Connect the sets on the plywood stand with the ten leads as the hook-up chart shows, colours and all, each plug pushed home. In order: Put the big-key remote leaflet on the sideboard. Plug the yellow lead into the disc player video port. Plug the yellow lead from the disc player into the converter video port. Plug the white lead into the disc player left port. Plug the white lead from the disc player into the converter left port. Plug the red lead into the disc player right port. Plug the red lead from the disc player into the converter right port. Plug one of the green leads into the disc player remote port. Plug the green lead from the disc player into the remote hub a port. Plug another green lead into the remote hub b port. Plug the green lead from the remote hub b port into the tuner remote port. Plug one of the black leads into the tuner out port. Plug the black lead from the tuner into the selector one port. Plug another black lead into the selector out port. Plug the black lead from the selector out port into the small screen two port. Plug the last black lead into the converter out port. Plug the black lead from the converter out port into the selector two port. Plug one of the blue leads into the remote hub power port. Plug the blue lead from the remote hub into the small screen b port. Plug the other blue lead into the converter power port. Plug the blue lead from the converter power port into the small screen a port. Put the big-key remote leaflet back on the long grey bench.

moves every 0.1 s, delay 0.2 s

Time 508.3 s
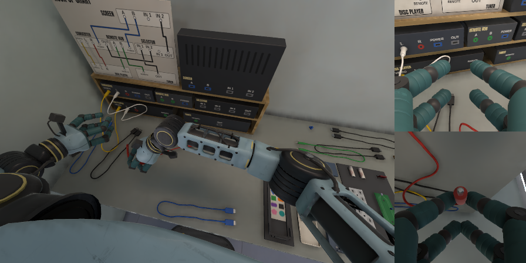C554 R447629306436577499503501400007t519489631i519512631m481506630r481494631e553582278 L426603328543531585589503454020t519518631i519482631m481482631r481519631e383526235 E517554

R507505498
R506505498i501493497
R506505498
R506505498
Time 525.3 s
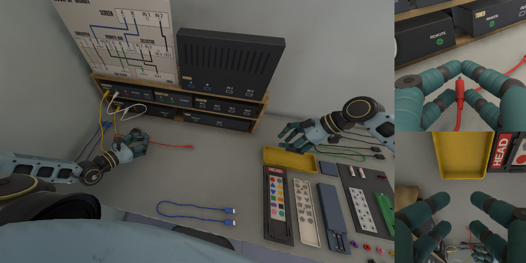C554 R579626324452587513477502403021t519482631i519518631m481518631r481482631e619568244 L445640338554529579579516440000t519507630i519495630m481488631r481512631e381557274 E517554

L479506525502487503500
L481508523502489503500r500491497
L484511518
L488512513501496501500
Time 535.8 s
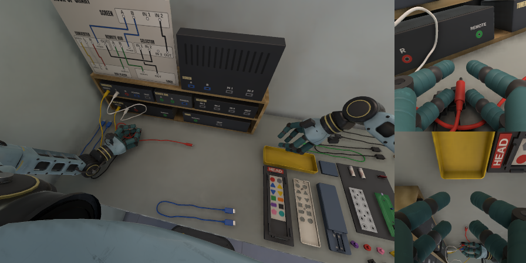C554 R579626324452587513477502403021t519482631i519518631m481518631r481482631e619568244 L432647351556515581578521442011t519514631i519486631m481486631r481514631e385567280 E517554

L500499499
Lt500495500m500503500r500499500
Lt500495500i500505500m500500499r500500499
Lt500495500i500505500r500500499
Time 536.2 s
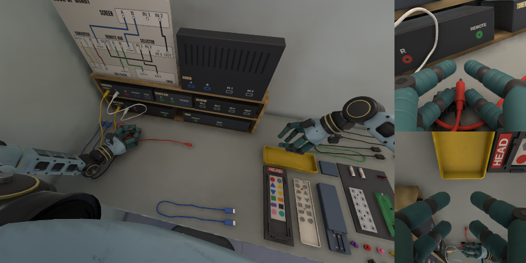C554 R579626324452587513477502403021t519482631i519518631m481518631r481482631e619568244 L432647351556515581578521442005t519510631i519489631m481488632r481513632e385567280 E517554

Lt500495500i500505500
Lt500494500i500505500
Li500506500
Lt500497498i500504498m500502499r500498499
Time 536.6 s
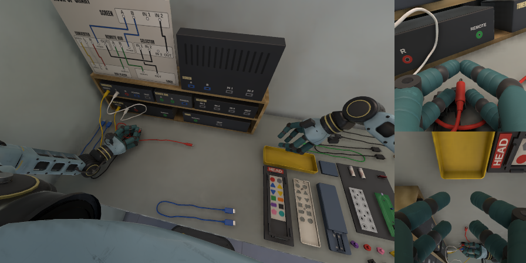C554 R579626324452587513477502403021t519482631i519518631m481518631r481482631e619568244 L432647351556515581578521442000t519506632i519493632m481487631r481513631e385567280 E517554

Lt500493496i500510495m500508497r500492497
Lt500489495i500516492m500514495r500486495
L500498499t500486493i500520489m500518492r500482492
L500494499r500483493
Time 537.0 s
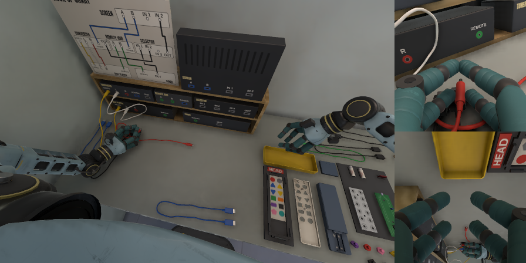C554 R579626324452587513477502403021t519482631i519518631m481518631r481482631e619568244 L432647351556515581578521442000t519505632i519493632m481488631r481513631e385567280 E517554

L500489499
L500486498501499500500i500520490
L500484499500497500500
L499486501500493501500
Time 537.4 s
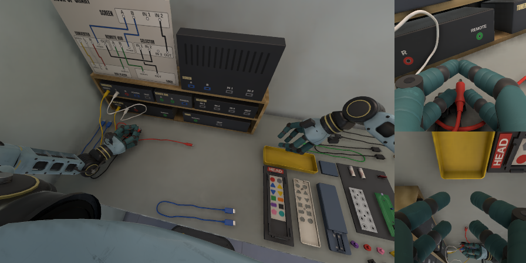C555 R579626324452587513477502403021t519482631i519518631m481518631r481482631e619568244 L432645351556515581578522442000t519503632i519493632m481489631r481511631e384565279 E517554

L499489504500490502500
L497491507500488502500
L496492510500487502500
L494493512500486501500
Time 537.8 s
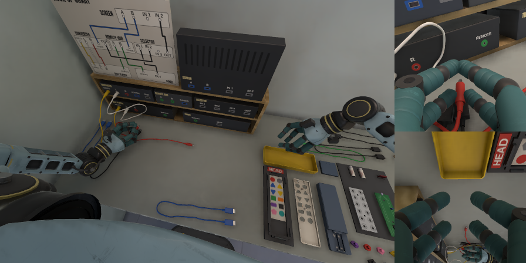C554 R579626324452587513477502403021t519482631i519518631m481518631r481482631e619568244 L431642352551516585582522447000t519503632i519493632m481489631r481511631e383563278 E517554

L494494513500486502500
L493495514500486502500
L492496516500486502500
L492497516500485502500
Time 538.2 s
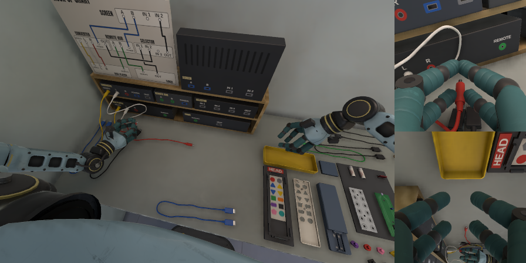C554 R579626324452587513477502403021t519482631i519518631m481518631r481482631e619568244 L429640356538517591588524459000t519503632i519493632m481489631r481511631e383562278 E517554

L493498516500486502500
L494498515500488501500
L494499515500490501500e506504510
L494501517
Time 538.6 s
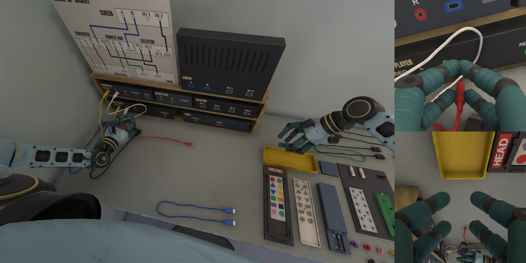C554 R579626324452587513477502403021t519482631i519518631m481518631r481482631e619568244 L427639362523518596593526473000t519503632i519493632m481489631r481511631e384564279 E517554

L495503519
L497506519
L499507518
L500507516
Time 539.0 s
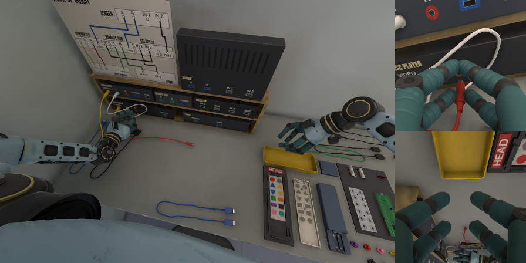C554 R579626324452587513477502403021t519482631i519518631m481518631r481482631e618568244 L424639367514518597595526481000t519503632i519493632m481489631r481511631e386565282 E517554

L501505512
L501503506
L501501502
hold
